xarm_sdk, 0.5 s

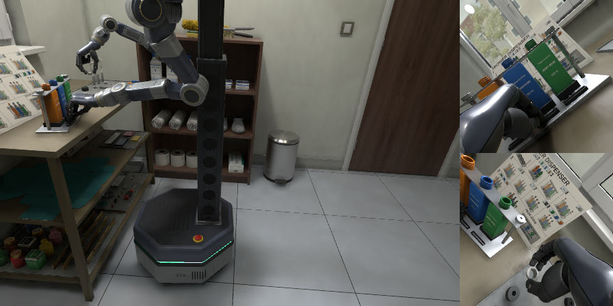R 461 -201 921, 0 0 -100, 92 38 0, 21, tips 15 27 124, 24 63 125, 6 63 125, -10 40 62, -22 39 56. L 438 51 790, 58 -2 -82, -82 2 -58, 0, tips 12 -48 121, 21 -49 125, 4 -53 127, -12 -47 121, -28 -49 110. Base. Camera -144 1173 1199, -5 -89 -45, -100 3 5
right.set_servo_cartesian([461.2, -201.4, 920.8, -179.7, 0.1, 112.5])
right.set_gripper_position(187)
right.move_thumb(14.8, 26.9, 124.1)
right.move_index(23.9, 63.2, 124.9)
right.move_middle(6.5, 62.8, 125.2)
right.move_ring(-9.6, 40.4, 62.0)
right.move_little(-21.6, 39.4, 56.3)
left.set_servo_cartesian([438.4, 50.9, 789.8, -144.9, -0.3, -91.5])
left.set_gripper_position(0)
left.move_thumb(11.7, -48.4, 121.5)
left.move_index(21.2, -48.5, 125.1)
left.move_middle(3.6, -53.0, 127.1)
left.move_ring(-12.3, -46.7, 120.7)
left.move_little(-28.0, -49.3, 109.5)
base.move(0.0, 0.0, 0.0)

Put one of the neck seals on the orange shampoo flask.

right.set_servo_cartesian([472.9, -79.0, 952.0, -179.9, 0.3, 132.4])
right.set_gripper_position(59)
right.move_thumb(15.8, 30.9, 123.1)
right.move_index(23.6, 61.7, 124.5)
right.move_middle(6.4, 60.4, 124.3)
right.move_ring(-9.7, 40.0, 62.5)
right.move_little(-21.4, 39.4, 56.3)
left.set_servo_cartesian([437.5, 50.5, 786.3, -145.2, -0.3, -91.5])
left.move_thumb(15.5, -47.1, 122.3)
left.move_index(20.9, -43.4, 123.7)
left.move_middle(4.0, -46.9, 124.2)
left.move_ring(-12.3, -46.8, 120.7)
left.move_little(-28.0, -49.2, 109.5)
base.move(0.0, -0.1, 0.0)
